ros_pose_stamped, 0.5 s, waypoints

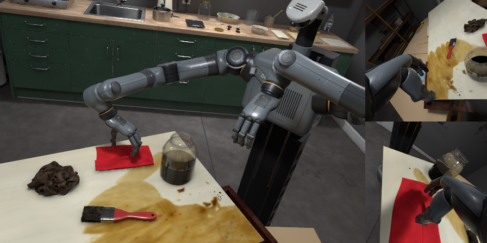R 552 -351 963, 1 0 -100, -47 88 0, 68, tips 17 4 124, 27 88 125, 6 89 125, -16 89 121. L 440 46 1188, -1 0 -100, -100 -4 1, 58, tips 17 -10 124, 27 -84 125, 6 -84 125, -16 -84 121. Camera 1177 343 1684, -69 -49 -53, -65 75 14
right_pose: {position: {x: 0.5524, y: -0.3513, z: 0.9633}, orientation: {x: -0.245, y: 0.970, z: 0.000, w: 0.006}}
right_gripper: {position: 0.0677}
right_thumb: {thumb_x: 0.0165, thumb_y: 0.0045, thumb_z: 0.1237}
right_index: {index_x: 0.0274, index_y: 0.0884, index_z: 0.1246}
right_middle: {middle_x: 0.0056, middle_y: 0.0888, middle_z: 0.1248}
right_ring: {ring_x: -0.0163, ring_y: 0.0886, ring_z: 0.1214}
left_pose: {position: {x: 0.4400, y: 0.0463, z: 1.1884}, orientation: {x: 0.723, y: -0.691, z: -0.001, w: 0.004}}
left_gripper: {position: 0.0578}
left_thumb: {thumb_x: 0.0168, thumb_y: -0.0096, thumb_z: 0.1237}
left_index: {index_x: 0.0269, index_y: -0.0840, index_z: 0.1247}
left_middle: {middle_x: 0.0056, middle_y: -0.0840, middle_z: 0.1248}
left_ring: {ring_x: -0.0159, ring_y: -0.0839, ring_z: 0.1208}

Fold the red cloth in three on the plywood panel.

right_pose: {position: {x: 0.5527, y: -0.3514, z: 0.9252}, orientation: {x: -0.245, y: 0.970, z: 0.000, w: 0.006}}
right_gripper: {position: 0.0673}
right_thumb: {thumb_x: 0.0167, thumb_y: 0.0045, thumb_z: 0.1237}
right_index: {index_x: 0.0269, index_y: 0.0884, index_z: 0.1245}
right_middle: {middle_x: 0.0056, middle_y: 0.0886, middle_z: 0.1248}
right_ring: {ring_x: -0.0160, ring_y: 0.0888, ring_z: 0.1214}
left_pose: {position: {x: 0.4400, y: 0.0464, z: 1.1884}, orientation: {x: 0.723, y: -0.691, z: -0.001, w: 0.004}}
left_gripper: {position: 0.0577}
left_thumb: {thumb_x: 0.0168, thumb_y: -0.0094, thumb_z: 0.1235}
left_index: {index_x: 0.0266, index_y: -0.0838, index_z: 0.1244}
left_middle: {middle_x: 0.0056, middle_y: -0.0839, middle_z: 0.1248}
left_ring: {ring_x: -0.0159, ring_y: -0.0832, ring_z: 0.1207}
